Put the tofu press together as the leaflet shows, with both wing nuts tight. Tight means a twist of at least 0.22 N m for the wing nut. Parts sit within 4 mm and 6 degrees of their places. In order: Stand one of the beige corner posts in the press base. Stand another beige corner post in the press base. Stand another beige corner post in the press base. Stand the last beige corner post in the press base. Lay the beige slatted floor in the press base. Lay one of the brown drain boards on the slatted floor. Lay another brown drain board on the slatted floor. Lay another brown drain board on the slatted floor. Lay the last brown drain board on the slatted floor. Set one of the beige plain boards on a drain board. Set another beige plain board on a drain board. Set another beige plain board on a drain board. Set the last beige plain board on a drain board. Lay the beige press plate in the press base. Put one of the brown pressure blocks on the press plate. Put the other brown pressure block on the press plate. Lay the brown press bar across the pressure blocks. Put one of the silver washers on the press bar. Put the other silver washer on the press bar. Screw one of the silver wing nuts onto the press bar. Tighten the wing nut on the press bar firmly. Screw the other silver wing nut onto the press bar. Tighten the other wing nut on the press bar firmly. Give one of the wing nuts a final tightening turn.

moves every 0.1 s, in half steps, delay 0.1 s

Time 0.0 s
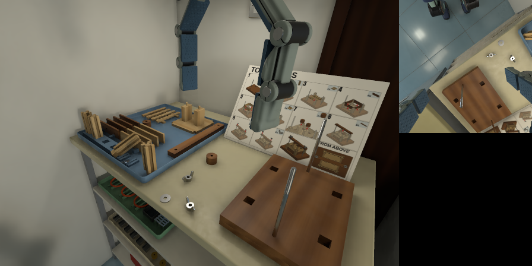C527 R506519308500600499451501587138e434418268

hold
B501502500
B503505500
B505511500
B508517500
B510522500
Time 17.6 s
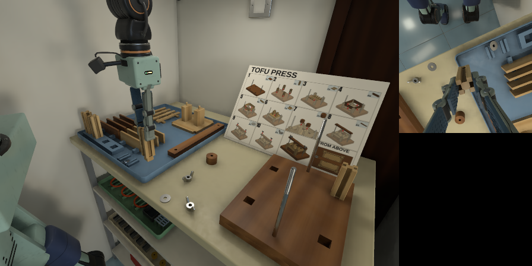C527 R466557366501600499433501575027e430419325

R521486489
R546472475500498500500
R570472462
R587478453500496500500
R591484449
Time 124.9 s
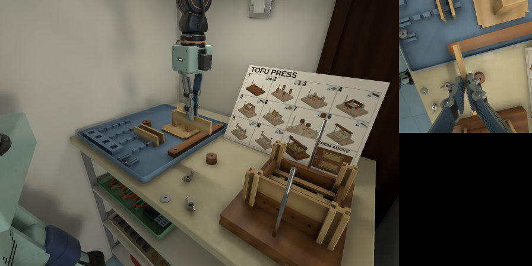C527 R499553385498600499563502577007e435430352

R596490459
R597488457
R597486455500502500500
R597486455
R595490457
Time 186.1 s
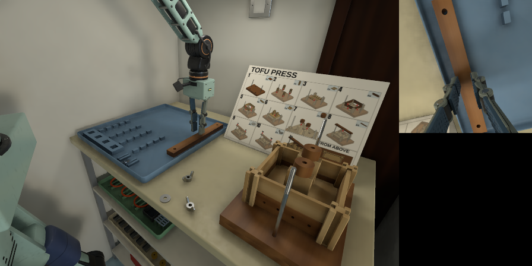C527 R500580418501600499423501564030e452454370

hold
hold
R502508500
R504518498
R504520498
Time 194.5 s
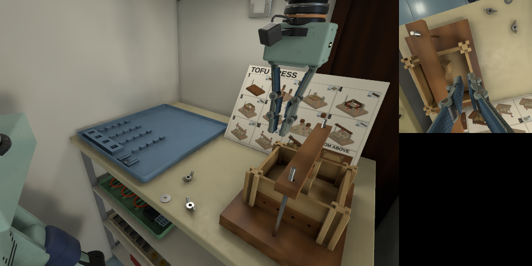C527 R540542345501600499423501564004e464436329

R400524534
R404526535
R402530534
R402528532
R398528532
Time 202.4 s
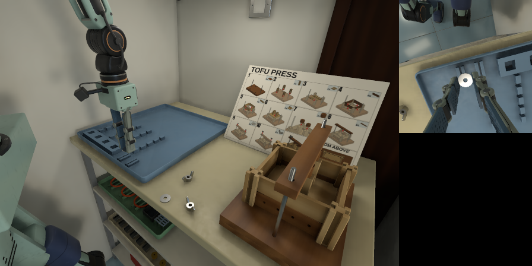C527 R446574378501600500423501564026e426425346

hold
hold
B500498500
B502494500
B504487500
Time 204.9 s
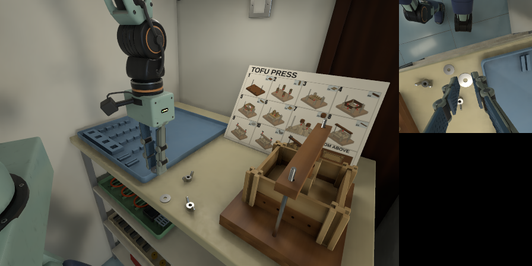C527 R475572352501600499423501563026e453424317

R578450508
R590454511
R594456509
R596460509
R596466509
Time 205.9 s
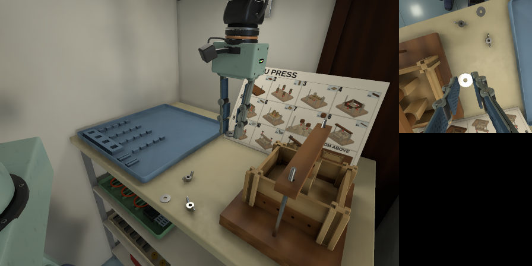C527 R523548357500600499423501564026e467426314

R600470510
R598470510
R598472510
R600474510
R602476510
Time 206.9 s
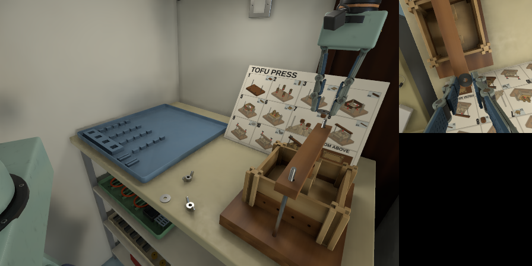C527 R576536361499600498423501564026e499453322

R506508504
hold
hold
R500500500
hold
hold
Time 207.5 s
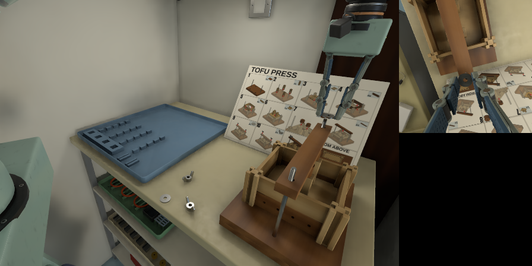C527 R579539362500600498423501564026e502457322

R498504502
R498508504502500500500
R498508504
R500506500
R498504500
R498508500
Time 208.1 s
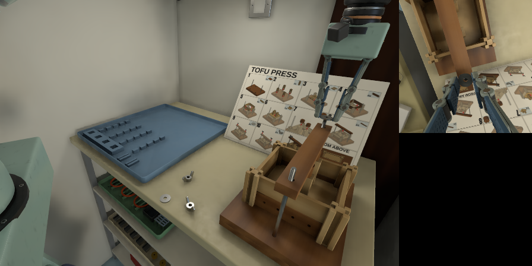C527 R579540363500600499423501564026e502457322

R500516500
R500526500
R500522500
R500512500
R500506500
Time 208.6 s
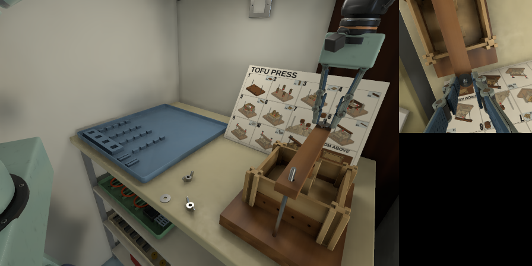C527 R579545363500600499423501564026e502457323

hold
R500500500
hold
R500500500500500500516
R500500500
hold
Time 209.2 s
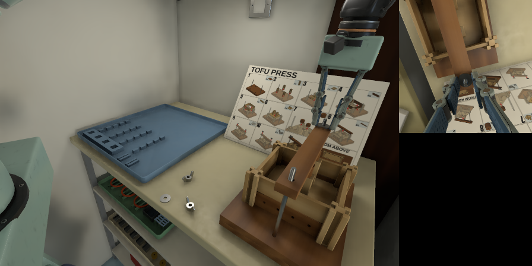C527 R579545363500600499423501564026e502458323

hold
hold
hold
R498470500
R490442497
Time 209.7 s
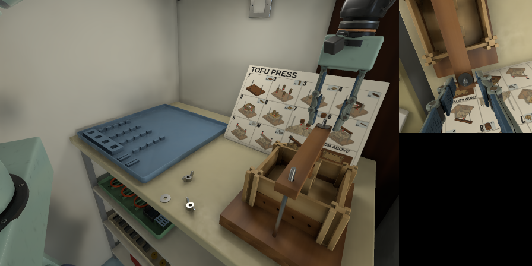C527 R578545363500600499423501564042e502458323

R457450490500500500505
R419478483e430418490
R399502482e421418487
R397520482500500500497
R401532480
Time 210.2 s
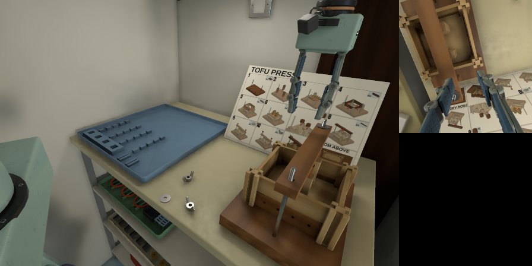C527 R560538359501600500423501564047e489441320

R401538480
R399540480
R401542478
R403542478
R403542480
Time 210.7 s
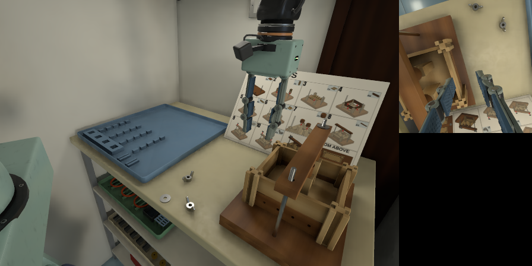C527 R533549354501600500423501564044e473429314

R401542482
R403542482
R405542481
R407544479
R407548479
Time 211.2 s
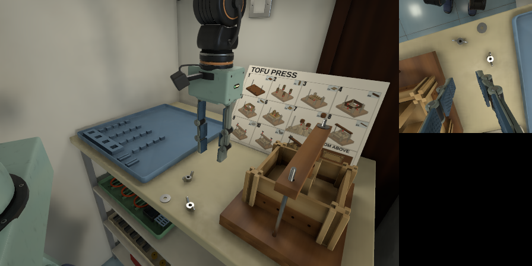C527 R506561348501600500423501564044e463424311

R407552483
R413558483
R423564486500498500500
R447562489
R472552494
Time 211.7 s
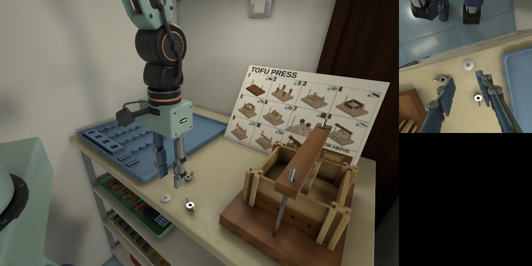C527 R483577344501600499423501563044e460425317

R490532497
R498514500
hold
R500500500
hold
hold
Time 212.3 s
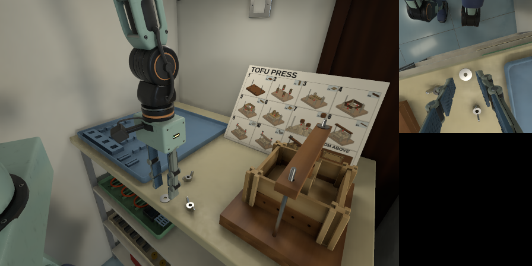C527 R481583343501600500423501563044e464429323

R498514500498500500500
R498526500
R498526500
R500520500
R498514500
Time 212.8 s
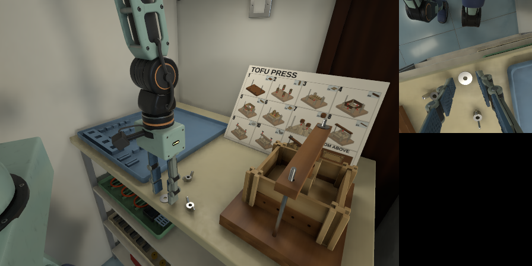C527 R480588343501600499423502563044e466432327

R498512502
hold
R500504500500500500476
hold
hold
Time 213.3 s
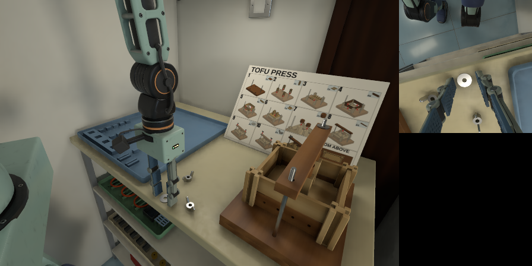C527 R480589343501600499423501563038e468434328

hold
hold
hold
R502500498
R502486498
R500468498
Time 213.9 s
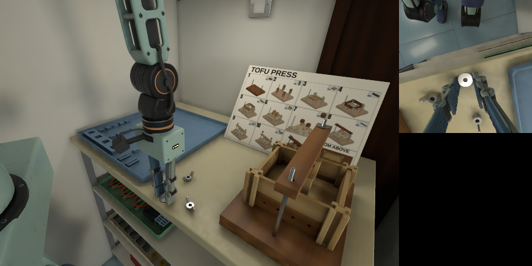C527 R480589343501600499423501563026e468434328

R498446498
R498438498
R498460500
R500486500
hold
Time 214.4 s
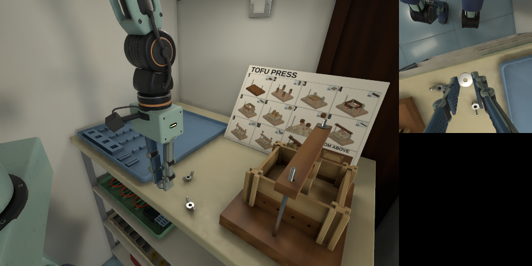C527 R480577343501600499423502563026e459426319

hold
R508476494
R521450489
R541436476
R560434469
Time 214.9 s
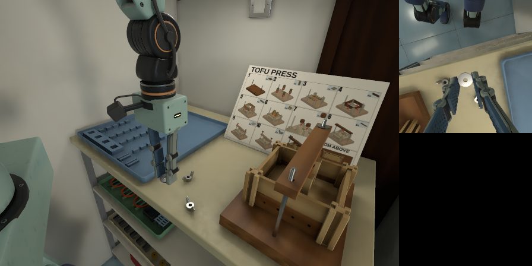C527 R483570341501600499423501563026e457423313

R570438464
R572444462498502502500
R578448462
R580450461
R580452461
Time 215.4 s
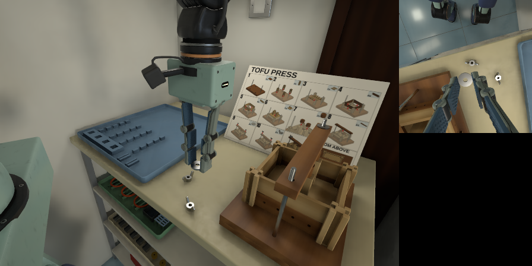C527 R503553331500600499423500564026e455418299

R582452461
R582454461
R582458459
R583460457
R581466457
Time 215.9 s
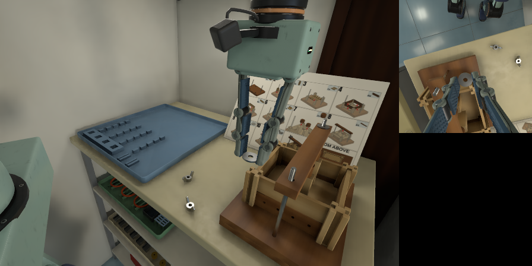C527 R526540320500600499423500564026e459419296

R564486466
R543506478
R521512491498500498500
R504508498e503504512
hold
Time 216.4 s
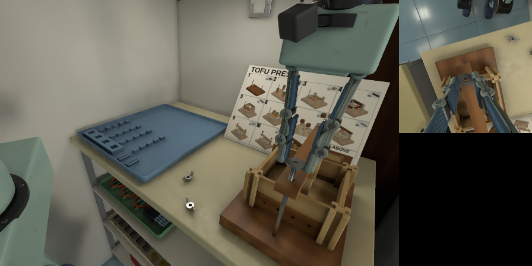C527 R538539313500600498423501564026e467421297

hold
R500502500
hold
hold
R500504500
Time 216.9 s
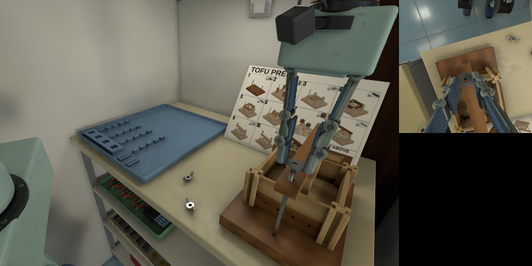C527 R538539313500600498423501564026e467421299

R502506500502500500500
R502506500
R500506500
R500506500
R500508500
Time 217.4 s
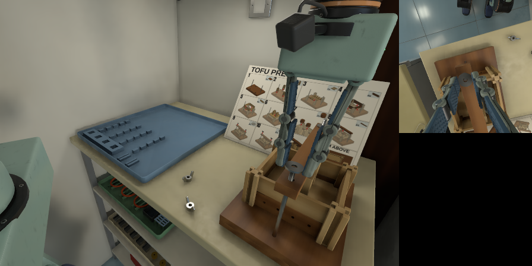C527 R538541313500600499423501564026e467422299

R498518498
R498526498
R500520500
R500512500
R500506500
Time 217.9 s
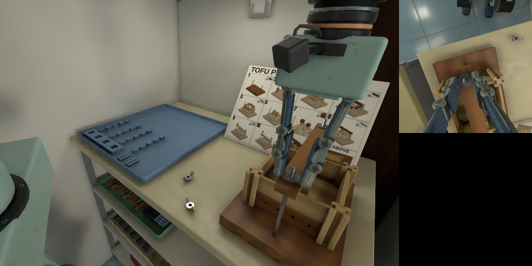C527 R538545313500600499423501564026e470423300

hold
hold
hold
R500500500500500498515
hold
hold
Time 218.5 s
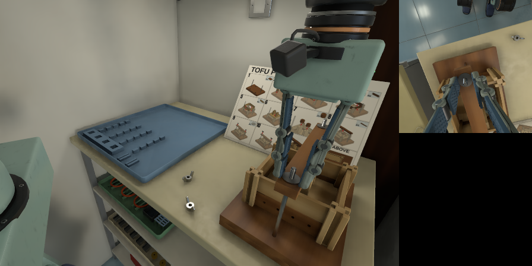C527 R538546313501600499423502564030e470423300

R500500500
hold
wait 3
R500472500
R494448504500498500494
R473450514500488500500
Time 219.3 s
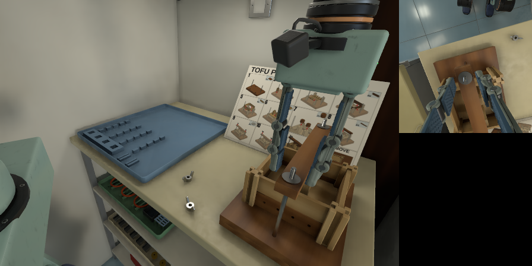C527 R538542313501600499423502564041e468422299

R450472527500478502500
R442496535500470500500
R442514533500466500500
R446524529500464502500
R450526527500466500500
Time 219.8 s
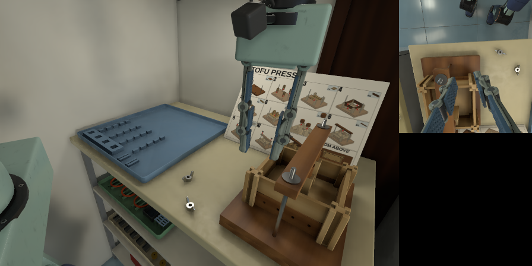C527 R524539321501600499410502543036e458418295

R452528527500466500500
R452528527500466500500
R456530526500466502500
R456532526500466502500
R456536526502464500500
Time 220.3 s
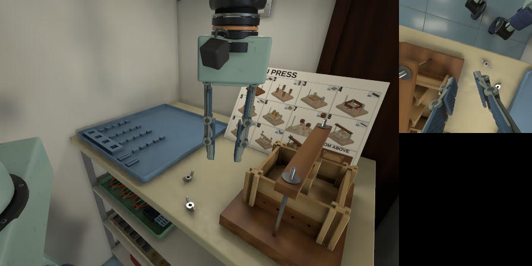C527 R511547328501600499401501511036e455418295

R461540522502464500500
R463546520500466500500
R465552520500466500500
R467556516500466500500
R473558512500466500500
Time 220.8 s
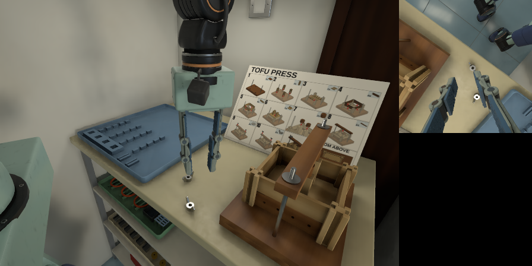C527 R501560334502600500403502477036e458419301

R477566509502466500500
R484572507502468500500
R490568505500480500500
R498554504
R502532502
